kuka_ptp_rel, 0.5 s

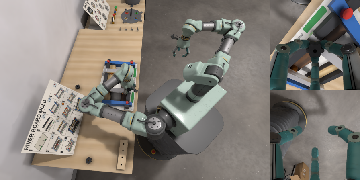R joints 119 76 -108 132 -116 113 -56, 334 -355 170, 0 1 -100, -29 -96 -1, 64, tips 0 -40 147, 35 20 147, -35 20 146. L joints 80 34 -78 127 -137 125 168, 379 120 103, 0 0 -100, -49 87 0, 28, tips 0 22 146, 19 -11 145, -19 -11 145. Torso joints 378. Base. Camera 6 358 1002, 34 -27 -90, -65 -76 -1

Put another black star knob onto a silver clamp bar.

R: GRIP(63.9)
L: PTP_REL {A1 -0.06, A2 -0.19, A3 -0.20, A4 -0.17, A5 -0.12, A6 -0.12, A7 -0.15}
L: GRIP(12.8)
